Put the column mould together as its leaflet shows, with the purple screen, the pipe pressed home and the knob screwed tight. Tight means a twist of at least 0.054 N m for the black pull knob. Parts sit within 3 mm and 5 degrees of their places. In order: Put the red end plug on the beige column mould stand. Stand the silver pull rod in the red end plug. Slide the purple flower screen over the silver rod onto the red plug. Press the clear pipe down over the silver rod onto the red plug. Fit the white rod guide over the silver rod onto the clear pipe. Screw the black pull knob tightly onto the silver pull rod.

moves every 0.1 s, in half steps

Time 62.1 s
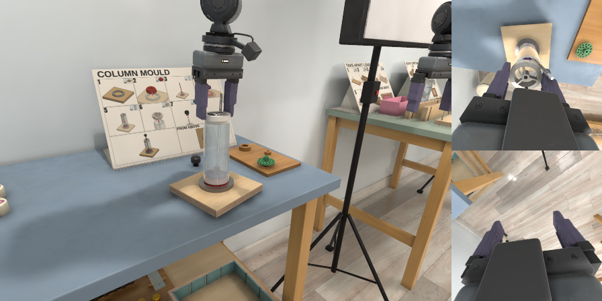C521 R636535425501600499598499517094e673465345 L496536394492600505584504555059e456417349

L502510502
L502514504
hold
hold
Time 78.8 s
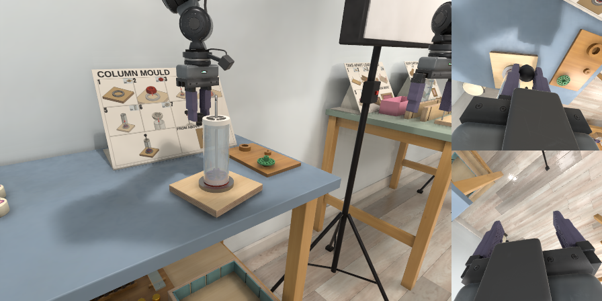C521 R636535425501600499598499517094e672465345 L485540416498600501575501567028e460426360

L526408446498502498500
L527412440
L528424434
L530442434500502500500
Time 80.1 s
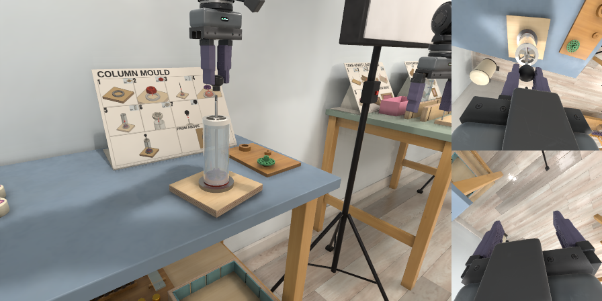C521 R636535425501600499598499517094e673465345 L497518393498600500576501565028e453405347

L498508500
L498510500
L500508500
L502506502
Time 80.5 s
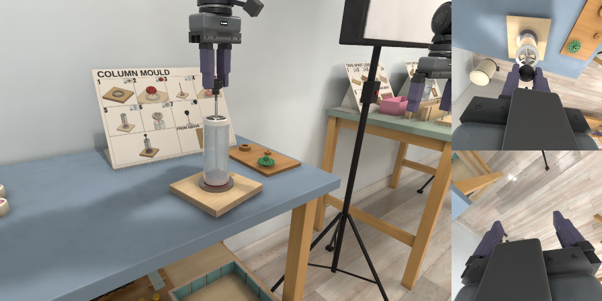C521 R636535425501600499598499517094e673465345 L496519393498600500576501565028e453406347

L500508502
L500510500
L500508500500502500500
L502508500500516500500
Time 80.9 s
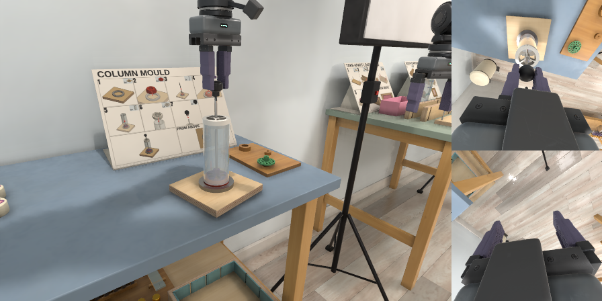C521 R636535425501600499598499517094e673465345 L496520393498600500576501565028e454407347

L502508500500534500500
L502508500500566500500
L500508500500594500500
L500508498500604498500
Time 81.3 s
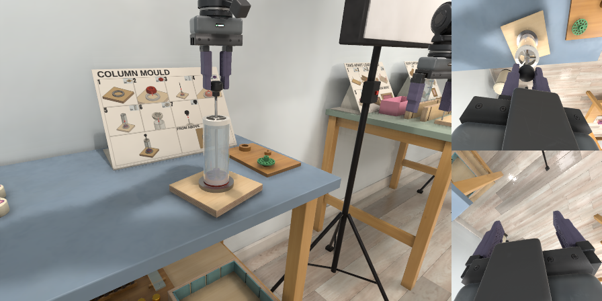C521 R636535425501600499598499517094e672465345 L497520393498600501597501523028e454408347

L502508498500606498500
L502508498500608500500
L504508498500610500500
L501508496500608500500
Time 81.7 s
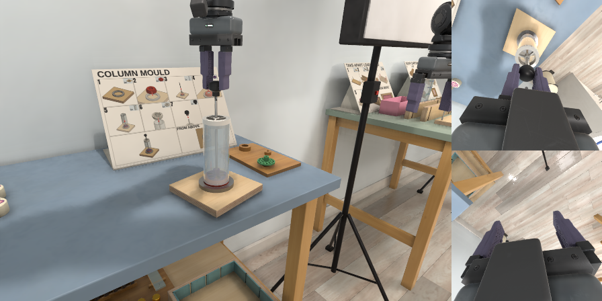C521 R636535425501600499598499517094e673465345 L497520393500600502584501446028e454407348

L501508496500608500500
L500508498498608500500
L500508498498608500500
L500508498500608500500
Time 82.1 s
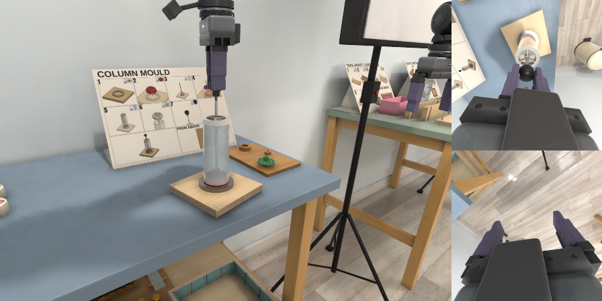C521 R636535425501600499598499517094e673465345 L496520392501600501518501402028e453407348

L500508496500608502500
L500508496500608502500
L500508498498610502500e499502508
L500508498498610502500
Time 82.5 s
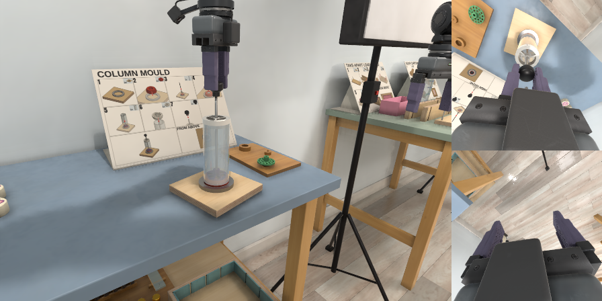C521 R636535425501600499598499517094e673465345 L496520392502600501450501414028e453406348

L500508498500608502500
L500508496500608500500
L500508496498608500500
L500508498498608502500
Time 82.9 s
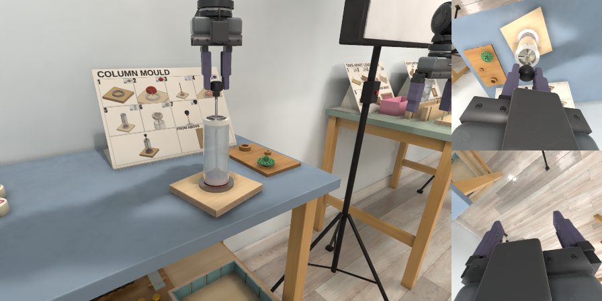C521 R636535425501600499598499517094e672465345 L495520393502600499401502487028e453406348

L500508496500608502500
L498508496500608502500
L498508498500608502500
L498508498500608502500
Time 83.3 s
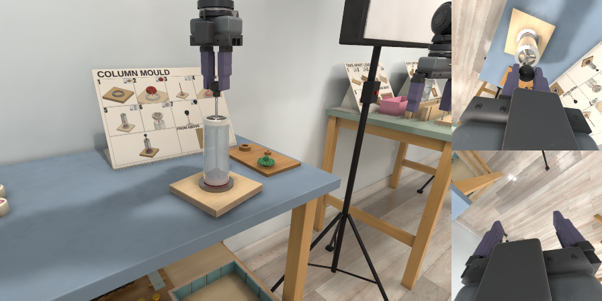C521 R636535425501600499598499517094e672465345 L496520393501600499423501564028e453406348

L498508498500608502500
L498508498500608502500
L500508498500602502500
L500508500502564502500
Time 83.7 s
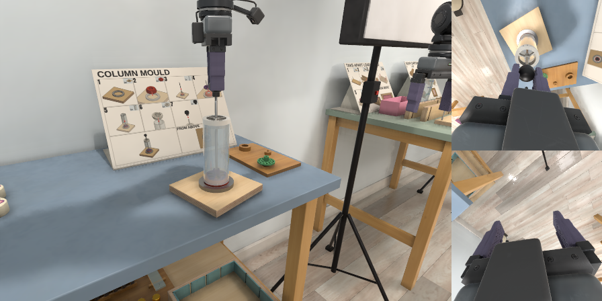C521 R636535425501600499598499517094e672465345 L496520393499600499491501600028e453406349

hold
hold
L500508500
L500508500500500502515
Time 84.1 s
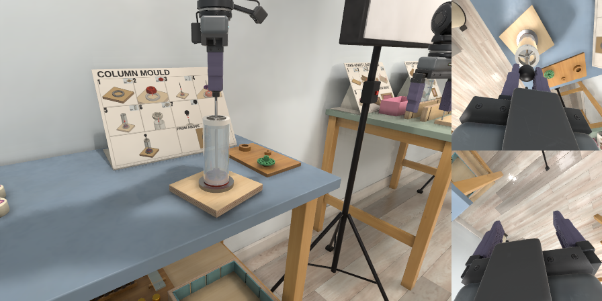C521 R636535425501600499598499517094e673465345 L496520393499600499501501600028e453406349

hold
hold
hold
hold
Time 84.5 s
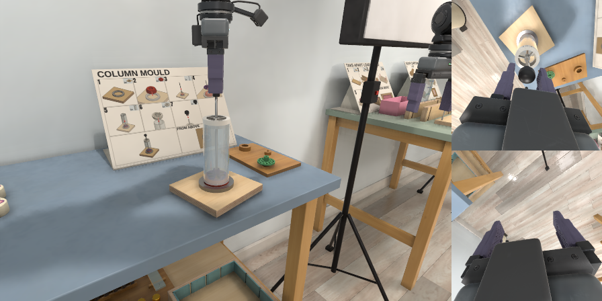C521 R636535425501600499598499517094e673465345 L496522393499600499501501600043e453407349

hold
L500498500502498500500
L500496500500486500500
L500494498500466500500
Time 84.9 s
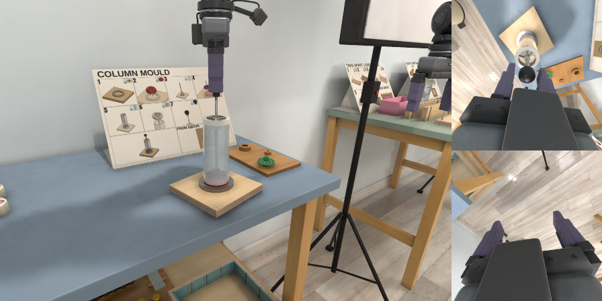C521 R636535425501600499598499517094e673465345 L496521393499600499493501600043e453406349

L502496500500436500500
L500498498500408500500
L500500500500396500500
L500500500500394500500
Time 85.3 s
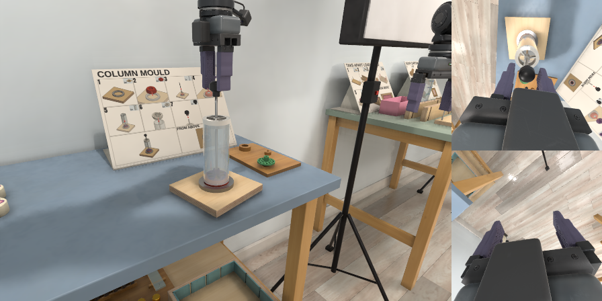C521 R636535425501600499598499517094e673465345 L495520393500600498431501572043e453406348

L500500502500394500500
L500500502500394500500
L500500500500394500500
L500500500500394500500e499496504
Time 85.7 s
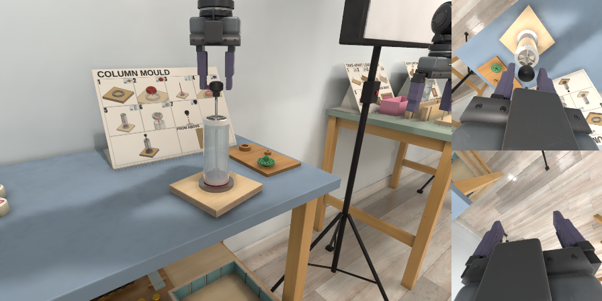C521 R636535425501600499598499517094e673465345 L495520392501600498400501500043e453406348

L500500500500394500500
L500500502500394502500
L500500498500394500500
L500500500500394500500
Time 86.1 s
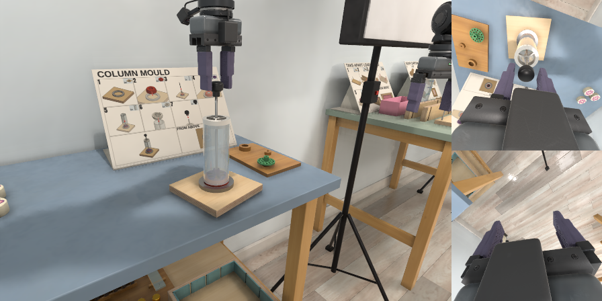C521 R636535425501600499598499517094e673465345 L495520392502600500431501428043e453406348

L498500500500394500500
L500502500500394500500
L500500500500394500500
L500500500500396500500
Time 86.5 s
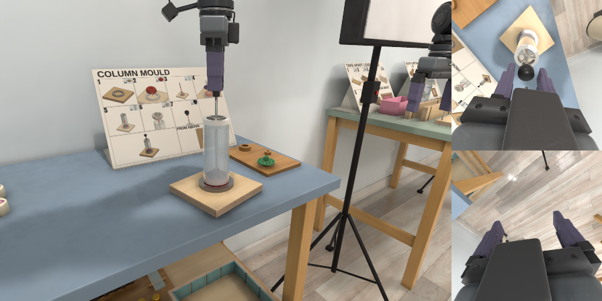C521 R636535425501600499598499517094e673465345 L496520392501600501504501400043e453406348

L500500500500396500500
L500500500500394500500
L500500500500394500500
L502500500500394500500
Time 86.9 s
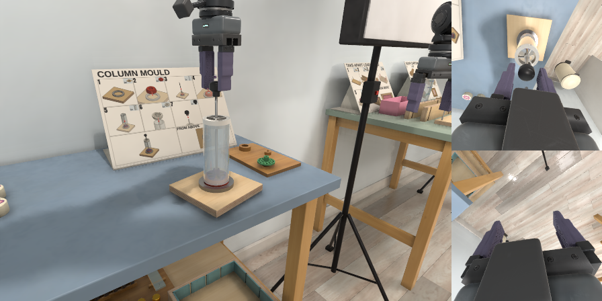C521 R636535425501600499598499517094e673465345 L496520392500600502575501434043e453406347

L502500500500394500500
L500500500500394500500
L500500500500394500500
L500500500500394500500
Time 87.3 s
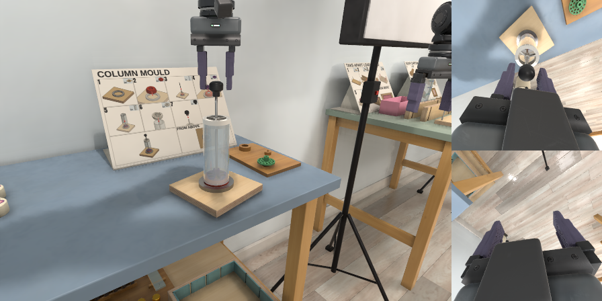C521 R636535425501600499598499517094e673465345 L497520393499600501600501508043e453407347

L500500500500394498500
L500500500500402498500
L498500500500440500500
L500500500500478500500
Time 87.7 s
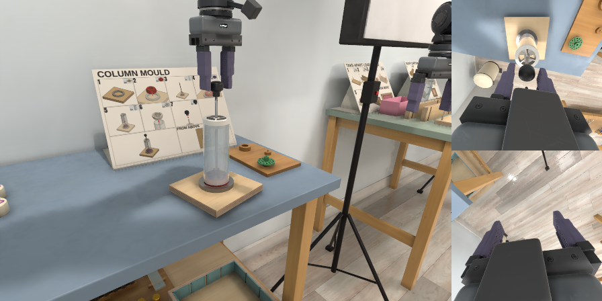C521 R636535425501600499598499517094e673465345 L497520393499600501579501561043e454407347

hold
hold
L500500498500500500473
hold
hold
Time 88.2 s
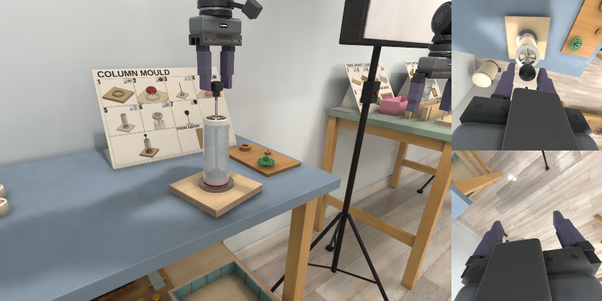C521 R636535425501600499598499517094e673465345 L497520393499600501579500562043e453407347

hold
hold
hold
L500502502500504500500
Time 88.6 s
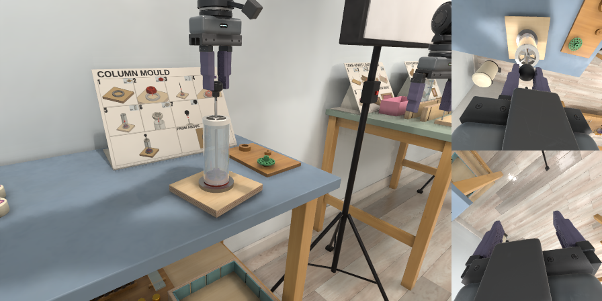C521 R636535425501600499598499517094e673465345 L497520393499600501579500561028e453407347

L500506502500516500500
L500510500500534500500
L500510500500566500500e501502510
L502510500500592500500
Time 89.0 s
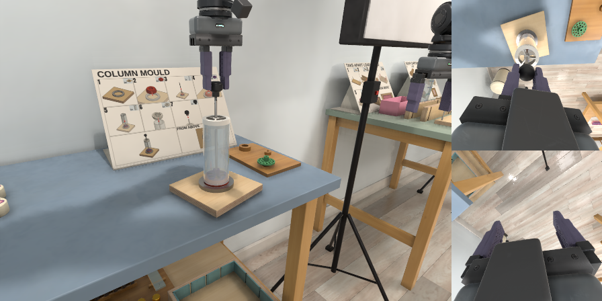C521 R636535425501600499598499517094e672465345 L497520393499600501596501528028e453407348

L502510500500604500500
L502510498500608500500
L502510498500606500500
L500510498500606500500
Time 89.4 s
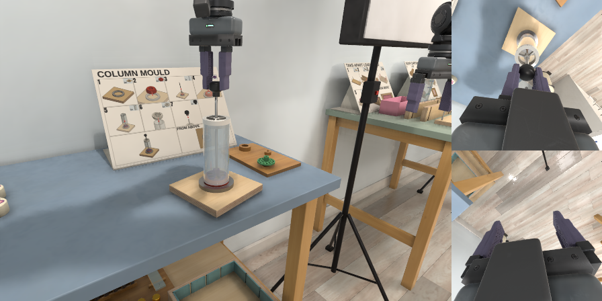C521 R636535425501600499598499517094e672465345 L497520392500600501587501451028e453407348

L500510498500608500500
L500510498500608500500
L502510498500608502500
L502510498500608502500
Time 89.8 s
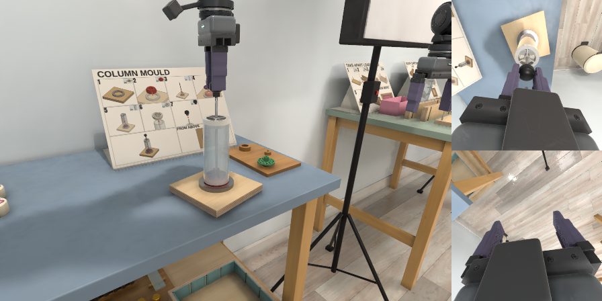C521 R636535425501600499598499517094e672465345 L496520392501600501534501406028e453407348

L500510498500606500500
L500510498500606500500
L502508498500608502500
L502508498500608502500
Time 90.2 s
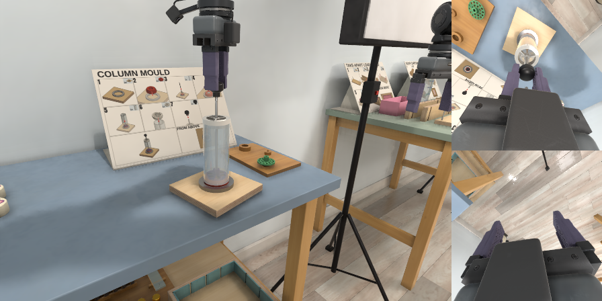C521 R636535425501600499598499517094e673465345 L496520392501600500447501415028e453406348

L500508498500608500500
L500508498500606500500
L502508498500606502500
L502508498500608502500
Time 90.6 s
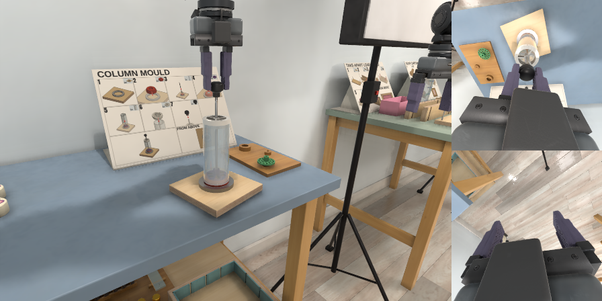C521 R636535425501600499598499517094e673465345 L495521393501600499402501479028e453406348

L500508498500608500500
L500508498500606500500
L500508498500606500500
L502508498500608502500
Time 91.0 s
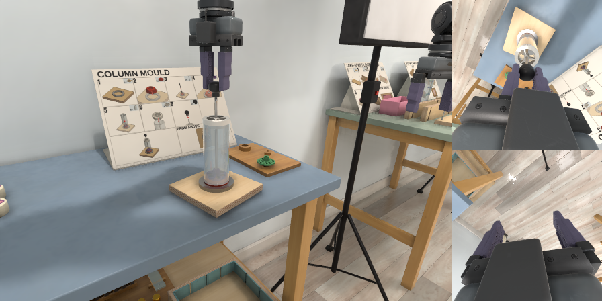C521 R636535425501600499598499517094e673465345 L495521393500600499417501556028e453406348

L502508498500608502500
L500508498500608500500
L500508500500608500500
L500508498500600500500
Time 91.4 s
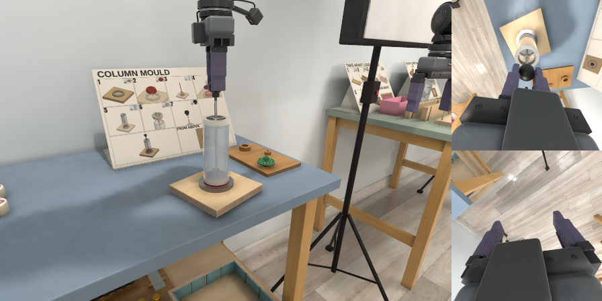C521 R636535425501600499598499517094e673465345 L496521393499600499474501596028e453406348

L502508498500562500500
L502508498500522500500
hold
hold
L500508500500500500515
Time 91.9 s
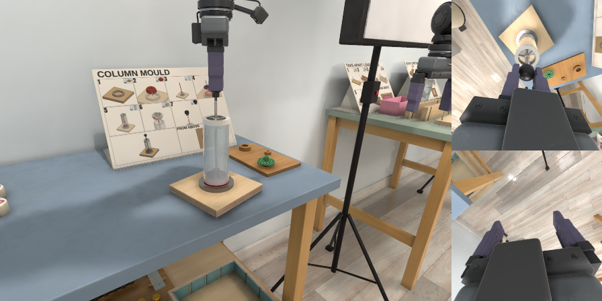C521 R636535425501600499598499517094e673465345 L496521393499600499501501600028e453406348

hold
hold
hold
hold
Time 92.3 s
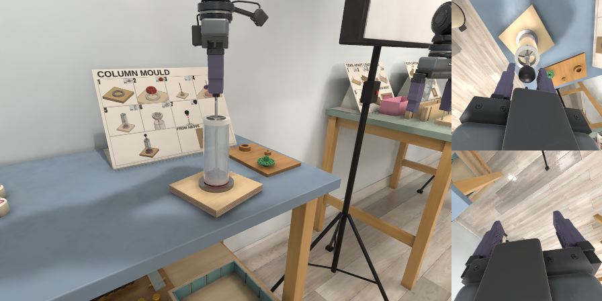C521 R636535425501600499598499517094e673465345 L496522393499600499501501600043e453407349

hold
L500500500500498500500
L500496500500486500500
L500492500500466500500
L500494500500434500500e499492504
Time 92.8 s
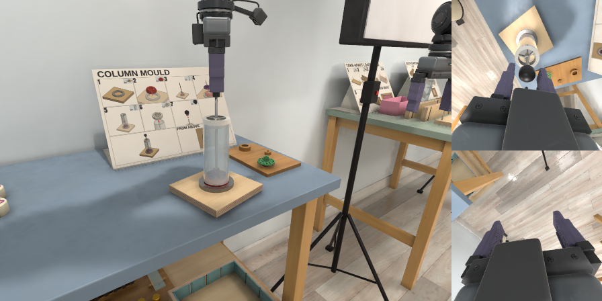C521 R636535425501600499598499517094e673465345 L496521393499600499488501599043e453406348

L500498500500408500500
L498500500500398500500
L500502498500394500500
L500500500500394500500
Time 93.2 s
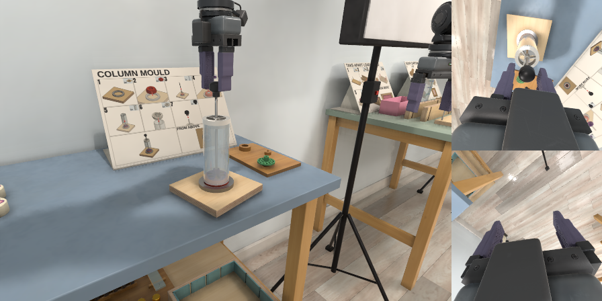C521 R636535425501600499598499517094e672465345 L495521393500600499424501565043e453405349

L500500500500394500500
L500500500500394500500
L500500502500394500500
L500500500500394500500
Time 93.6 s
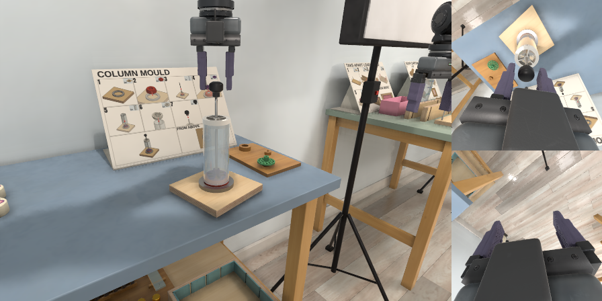C521 R636535425501600499598499517094e672465345 L495520393501600499400501500043e453406348

L500500500500394500500
L500500500500394500500
L500502500500394500500
L500502500500394500500
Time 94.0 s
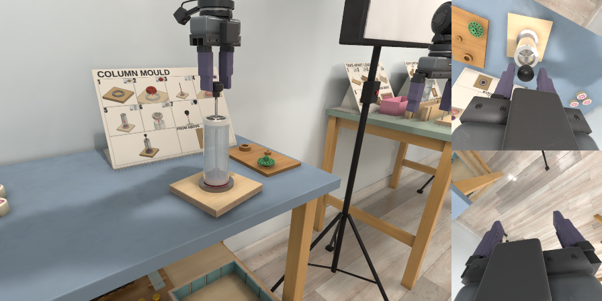C521 R636535425501600499598499517094e672465345 L495521392501600500438501421043e453406348

L500500500500394500500
L500500500500394500500
L500500500500394500500
L500500500500394500500
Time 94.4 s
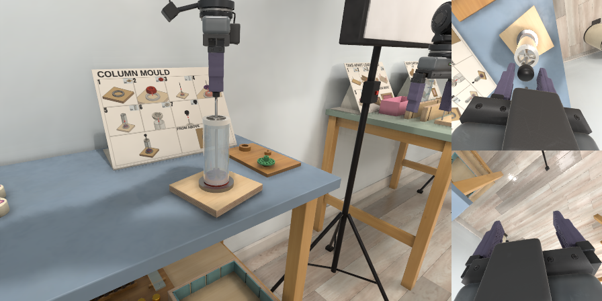C521 R636535425501600499598499517094e672465345 L496521392501600501514501401043e453407348

L500500500500396500500
L500500500500394500500
L500500500500394500500
L500500500500394500500e499498504
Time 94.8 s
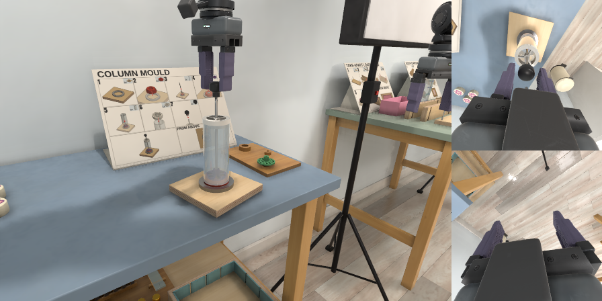C521 R636535425501600499598499517094e672465345 L497521392500600502581501442043e453407347

L500500500500394500500
L500500502500394500500
L500502500500394498500
L500500500500394498500
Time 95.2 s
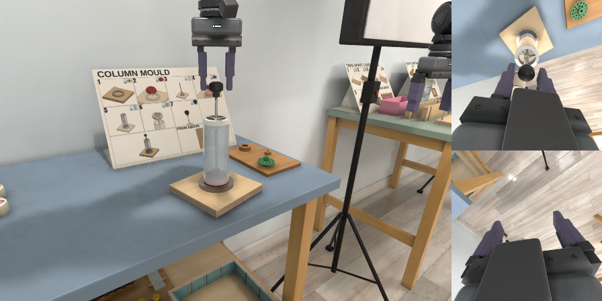C521 R636535425501600499598499517094e673465345 L497521393499600501600501508043e453407348

L498500498500402500500
L500500500500440500500
L500500500500478500500
hold
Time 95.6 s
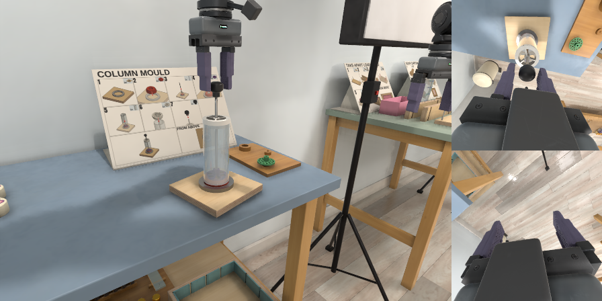C521 R636535425501600499598499517094e673465345 L497521393499600500579501561043e453407347

hold
L500500500500502500473
hold
hold
hold
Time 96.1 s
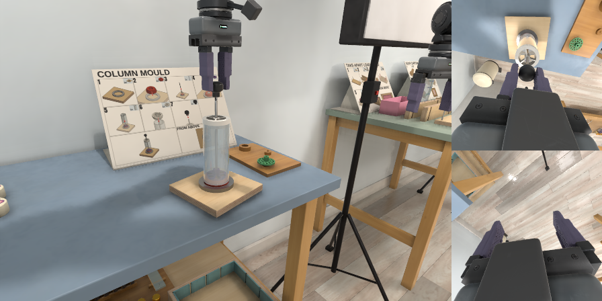C521 R636535425501600499598499517094e673465345 L497521393499600500579501561029e453407347

hold
hold
L500500500500502500500
L502504500500516500500
L502508500500534500500
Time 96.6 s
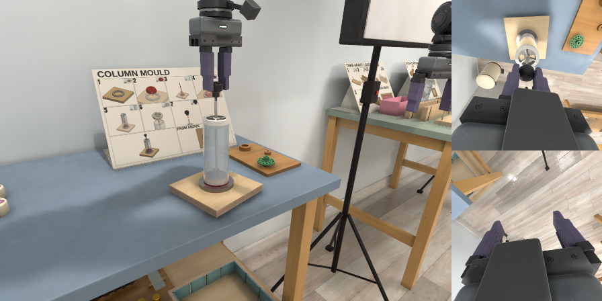C521 R636535425501600499598499517094e673465345 L497521393499600500584501554028e453407347

L502508500500564500500
L500508500500592500500
L502508498500604500500
L502508498500608500500
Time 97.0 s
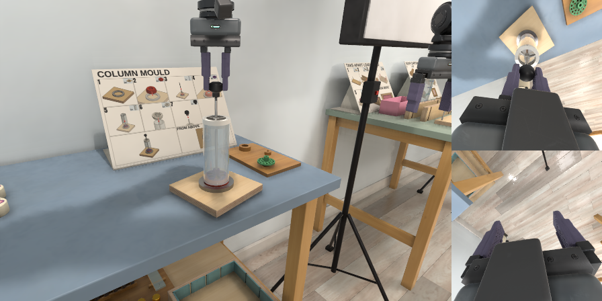C521 R636535425501600499598499517094e672465345 L497521393499600501600501499028e453407348

L502508498500608500500
L502508498500606500500
L502508498500606500500
L502508498500608500500
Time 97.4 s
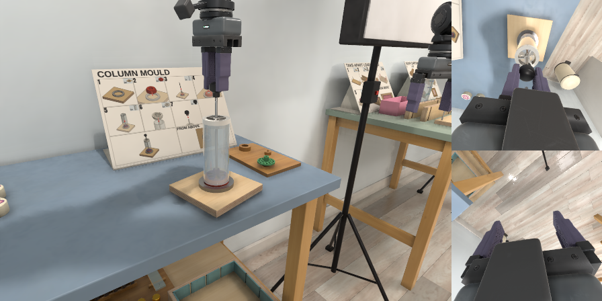C521 R636535425501600499598499517094e672465345 L496521392500600502569501427028e453407348

L502508498498608500500
L502508498498608500500
L500508498500606500500
L500508496500606500500
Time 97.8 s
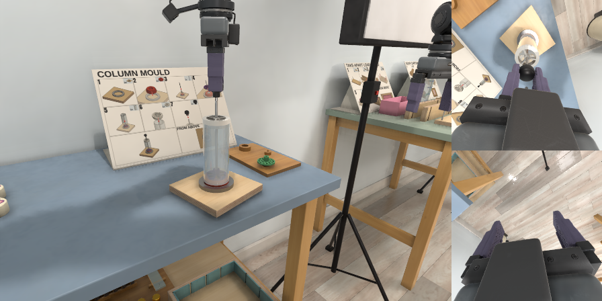C521 R636535425501600499598499517094e673465345 L496521392501600501485501401028e453407348

L500508498500608500500
L500508498498608500500e499500508
L500508498498606500500
L502508498500606500500
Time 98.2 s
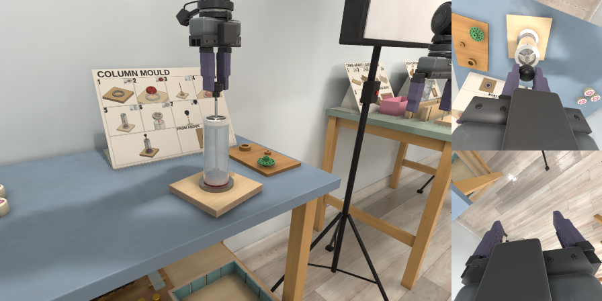C521 R636535425501600499598499517094e672465345 L495521393502600500424501435028e453406349

L501508496500608500500
L501508496500608502500
L501508496500608502500
L500508498498606500500
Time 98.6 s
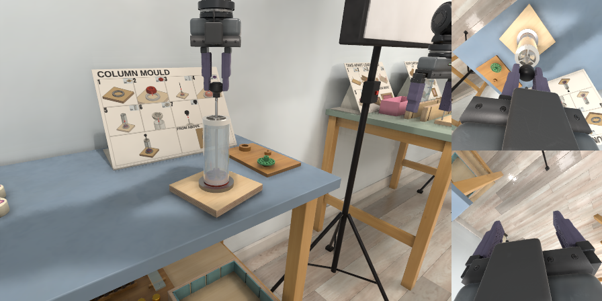C521 R636535425501600499598499517094e672465345 L495521393501600499402501520028e453406349

L498508498498606500500
L500508498500608502500
L500508496500608502500
L498508498500606502500
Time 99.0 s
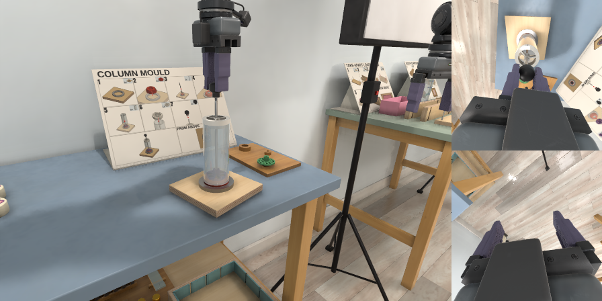C521 R636535425501600499598499517094e672465345 L496521393500600499446501584028e453406349

L498508498500606500500
L500508498500600500500
L502508498500564502500
hold
